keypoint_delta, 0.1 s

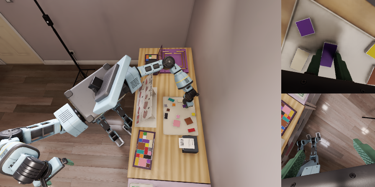R -438 780 42, 0 100 0, -73 0 -69, 110. L 322 1290 617, 0 100 0, 21 0 -98, 29. Base. Camera 1310, -6 86 51, 100 7 0

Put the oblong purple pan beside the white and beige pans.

L497488503500500504502500494 B500500500
